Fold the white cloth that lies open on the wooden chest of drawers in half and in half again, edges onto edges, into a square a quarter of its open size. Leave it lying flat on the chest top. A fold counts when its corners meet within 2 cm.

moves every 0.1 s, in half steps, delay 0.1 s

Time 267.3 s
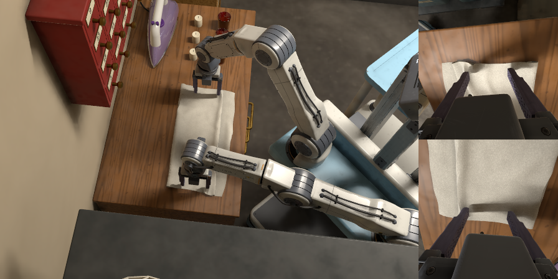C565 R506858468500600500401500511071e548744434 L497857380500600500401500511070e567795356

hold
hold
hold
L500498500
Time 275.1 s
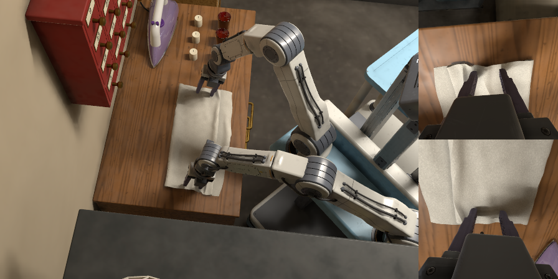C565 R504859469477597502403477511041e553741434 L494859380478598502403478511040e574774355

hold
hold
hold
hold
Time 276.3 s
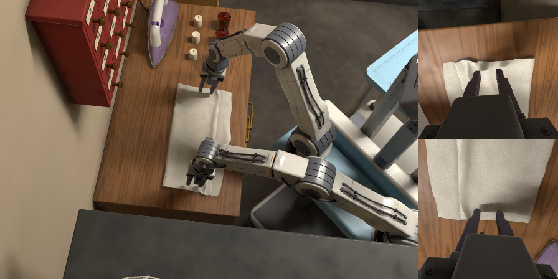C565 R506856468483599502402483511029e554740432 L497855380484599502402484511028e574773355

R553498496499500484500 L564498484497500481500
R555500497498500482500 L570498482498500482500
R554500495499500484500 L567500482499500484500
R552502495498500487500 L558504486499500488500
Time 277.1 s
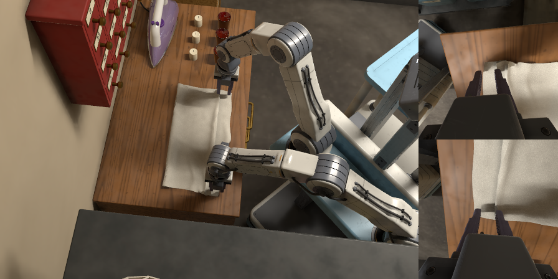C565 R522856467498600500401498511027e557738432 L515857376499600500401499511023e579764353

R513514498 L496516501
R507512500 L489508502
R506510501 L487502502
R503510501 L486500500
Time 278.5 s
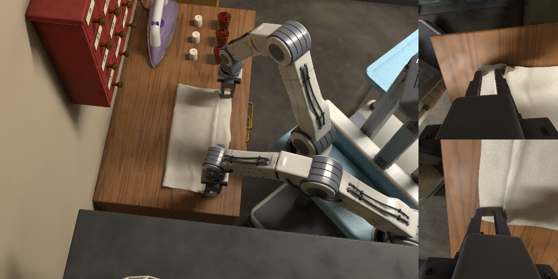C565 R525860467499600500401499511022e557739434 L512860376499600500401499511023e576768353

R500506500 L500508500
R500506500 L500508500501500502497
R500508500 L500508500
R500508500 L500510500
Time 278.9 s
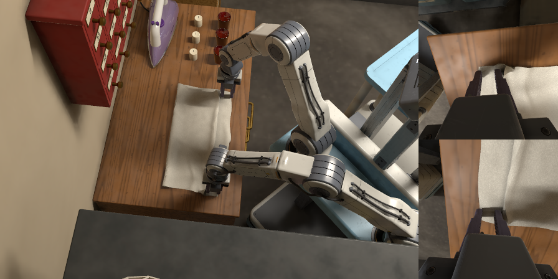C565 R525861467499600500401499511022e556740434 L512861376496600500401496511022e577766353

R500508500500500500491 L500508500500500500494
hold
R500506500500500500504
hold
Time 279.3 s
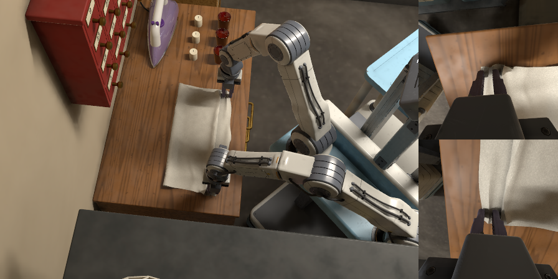C565 R525861467499600500401499511013e556740434 L511861376495600501401495511014e577766353

R499504498500500500492 L502506499499500498496
R502504499500500500491
hold
R500504500500500500506
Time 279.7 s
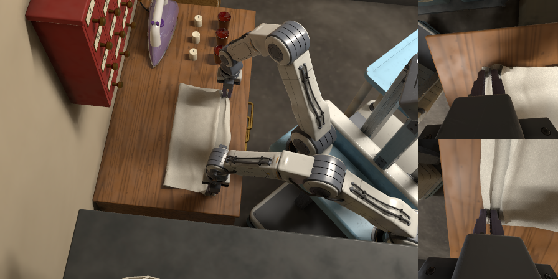C565 R525861467499600500401499511006e556740434 L511861376495600500401495511011e577766353

hold
L502508499
R502506499500500500494 L502508499499500498496
R502506499500500500494
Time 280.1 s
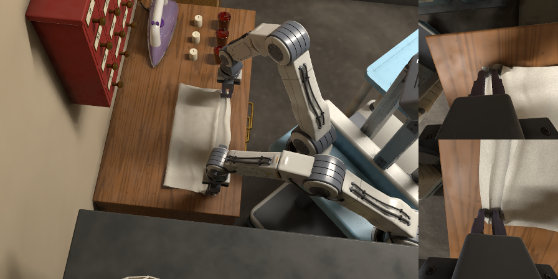C565 R525861467499600500401499511012e556740434 L511861376495600500401495511011e577766353

hold
R499504498499500498505 L504506499501500497504
R499504498499500498495 L504508499501500497495
hold
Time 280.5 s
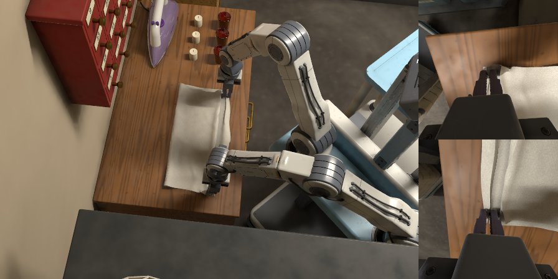C565 R525861467499600501401499511007e556740434 L511861376495600500401495511006e577767353

R502506499
L502506499
hold
hold
L502508499
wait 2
R501496497498500501500 L502500499500500500500
R499486498499500503500 L502490499501500502500
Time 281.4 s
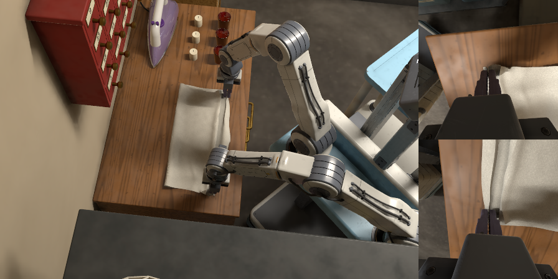C565 R525861467499600500401499511002e556740434 L511861376495600500401495511002e577767353

R498476497 L503480498501500504500
R497466499501500504500 L503468498
R496460498 L501462497501500504500
R496456498501500504500 L499456498502500506500
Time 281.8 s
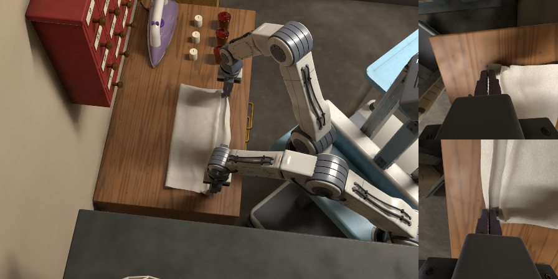C565 R525858467498600500401498511002e558738432 L512858375494600501401494511002e579764353

R496450498501500504500 L499452496500500507500
R498446497501500504500 L499448496500500507500
R498444497501500504500 L499446496500500507500
R498442497500500507500 L499444498501500509500
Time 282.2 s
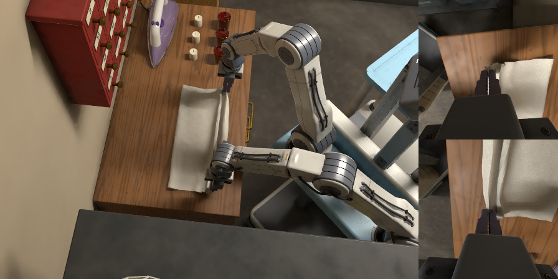C565 R524850467495600500401495511002e562735428 L512850375490599501401490511002e582759352

R496440498500500507500 L499440496501500509500
R498440497500500507500 L501438494501500509500
R499438498502500506500 L502436496501500509500
R501436497502500506500 L502434499501500509500
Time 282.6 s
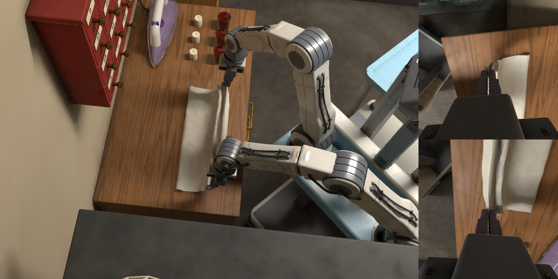C565 R523839466491600501401491511002e568732422 L512840374485599502402484511002e587753350

R502434499500500507500 L502432499501500509500
R500432500500500507500 L501432494501500509500
R499432498500500507500 L501432494501500512500
R498432494502500506500 L501434494501500512500
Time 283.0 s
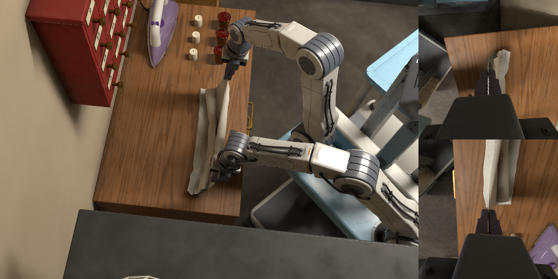C565 R524828466487599501401487511002e573729416 L512829374479598502403479511002e592748348

R497432492500500507500 L502434496501500512500
R499430491500500507500 L504432495501500509500
R501428494500500507500 L505430497502500511500
R504428495502500506500 L505428497502500511500
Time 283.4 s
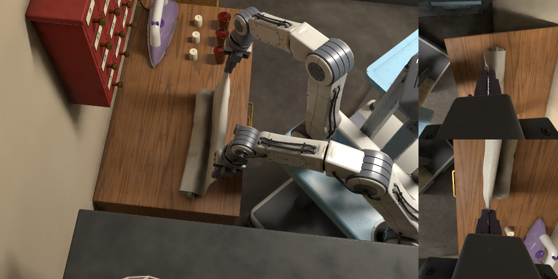C565 R523816465483599502402483511002e578728411 L512817373473596503404473511002e597743346

R504428495502500506500 L502430496501500512500
R504428495500500507500 L501432494499500510500
R503430493500500507500 L503432493499500510500
R503430493500500507500 L504432492502500511500
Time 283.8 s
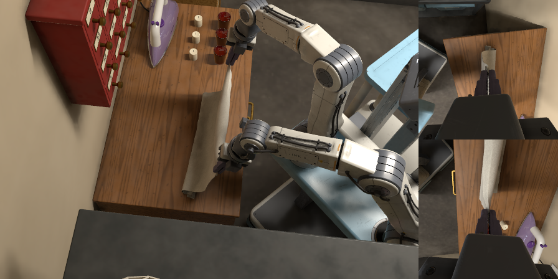C565 R524804464479598502403479511002e582727406 L513805372467594503406467511002e603740345

R506432494 L509434492502500511500
R508434494502500506500 L511436491502500511500
R510438493500500507500 L512436492501500509500
R510440493500500507500 L511436495501500509500
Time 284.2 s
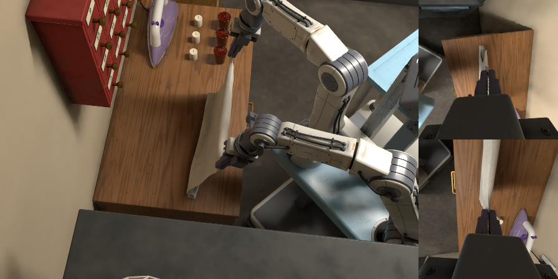C565 R525792463476597503404476511002e585727403 L514793371461592504409461510002e608737343

R509442496 L511440495501500509500
R509444496501500504500 L511442495499500510500
R512446497501500504500 L514446496501500509500
R515448497502500506500 L514448496501500509500
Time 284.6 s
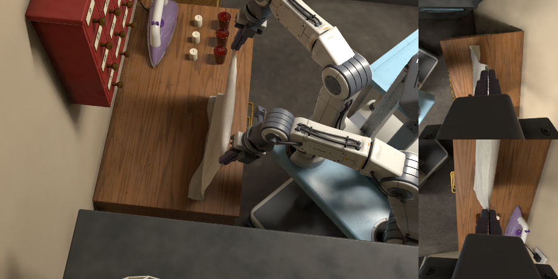C565 R526781462473596503405472511002e586727401 L516783370456590505411456510002e612734341

R512450497 L514452496501500509500
R508454497501500504500 L511454495500500507500
R508458497501500504500 L509456496500500507500
R509460499499500506500 L508458497502500506500
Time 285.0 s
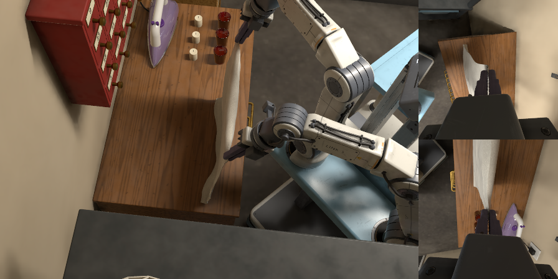C565 R528773461470595504405469511002e587727399 L518774369452587505413451510002e616733340

R511462495 L509462496502500506500
R510464493501500504500 L508466494502500506500
R508470494 L507468496
R509474496 L508470497499500506500
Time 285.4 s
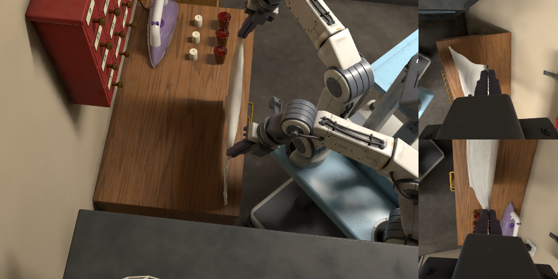C565 R530766461467594503406467511002e588727399 L520767369449586506415448510002e619732339

R507478500499500503500 L506474498501500504500
R507482500 L507480500501500504500
R504488499 L504486499
hold
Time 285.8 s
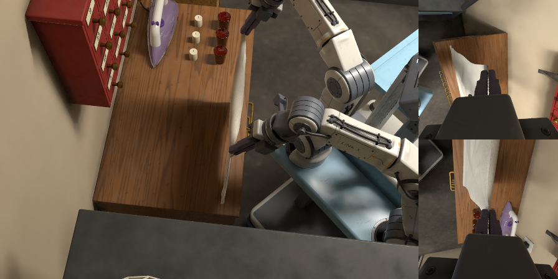C565 R532762460466594504407466511002e588727398 L521763368446584506416446509002e620731339

hold
hold
hold
hold
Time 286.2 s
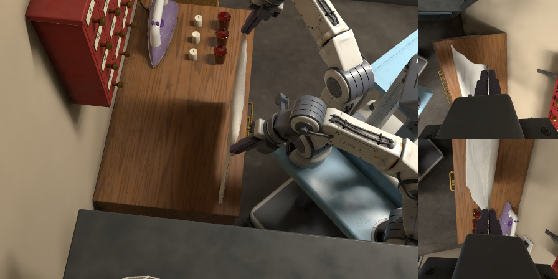C565 R532761460466594503407465511002e588727399 L521762368446584506417446509002e621731339

hold
hold
hold
hold
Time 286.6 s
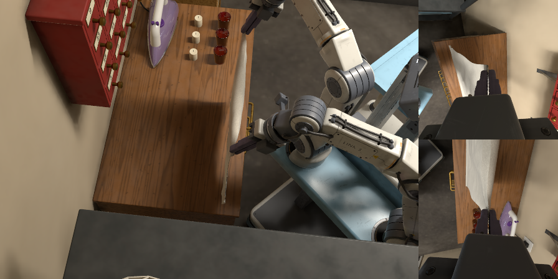C565 R532761460466594503407465511002e588727399 L521762368446584506417446509002e621731339

hold
hold
hold
hold
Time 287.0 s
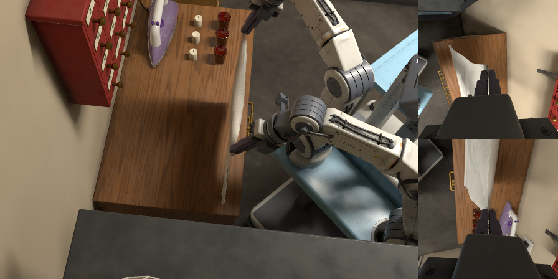C565 R532761460466594503407465511002e588727399 L521762368446584506417446509002e621731339

hold
hold
hold
hold
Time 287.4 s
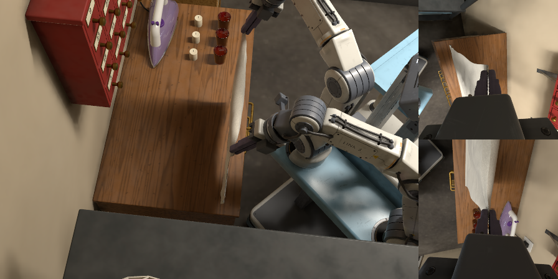C565 R532761460466594503407465511002e588727399 L521762368446584506417446509002e621731339

hold
hold
hold
hold
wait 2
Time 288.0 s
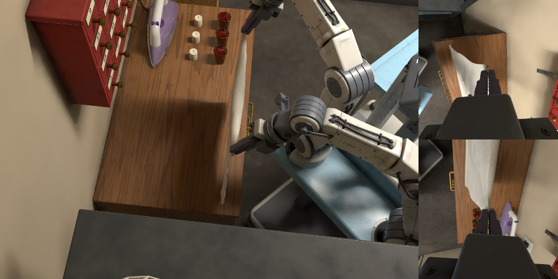C565 R532761460466594503407465511002e588727399 L521762368446584506417446509002e621731339

hold
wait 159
R506498501502500499500 L506500498499500498500
R512498499499500496500 L513500498
R519498500500500493500 L518500498499500496500
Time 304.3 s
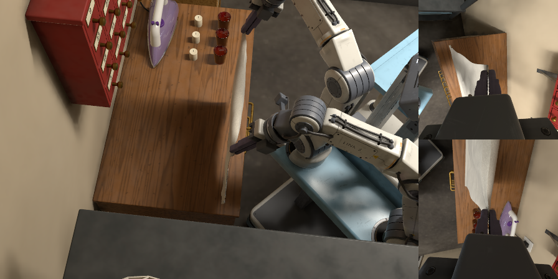C565 R532761460466594504407466511002e588727398 L521762368446584506417446509002e621731339

R522500500499500491500 L521500498499500496500
R523500499499500491500 L522500497500500493500
R525502498499500491500 L525500498500500493500
R525502498499500491500 L527500497499500491500
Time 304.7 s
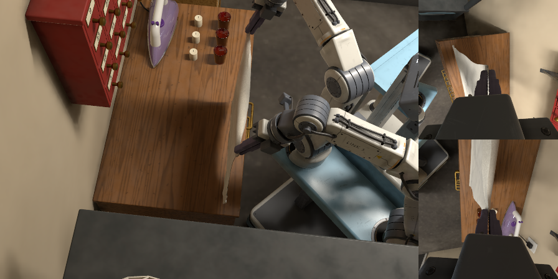C565 R535761460470595503405470511002e588727399 L525762368448585506415448510002e622730338

R527502497498500489500 L528502496497500492500
R527502497499500488500 L528502496497500492500
R527504497499500488500 L528502496499500491500
R527504497499500488500 L527502497499500491500
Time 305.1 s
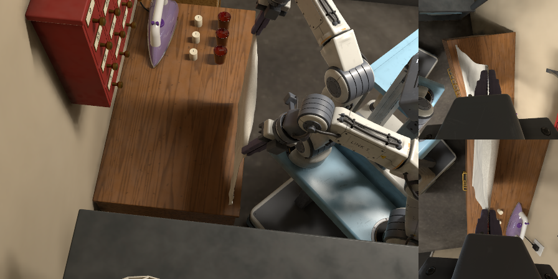C565 R540761460476597502404476511002e588727399 L529762367452588505413452510002e624730338

R527502497498500489500 L526502495499500491500
R525502498498500489500 L528502496500500493500
R525502498499500491500 L529504497499500491500
R525506498499500491500 L528504498499500491500
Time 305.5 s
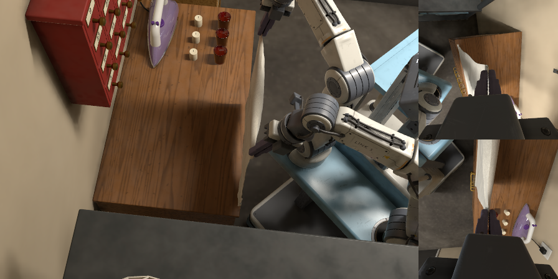C565 R544762459482598502402482511002e588727398 L534763367457590505410457510002e625730337

R527508497499500491500 L528506498499500491500
R527512494499500491500 L527510497499500491500
R529516493499500491500 L527516497499500491500
R526520495499500491500 L522520497499500491500
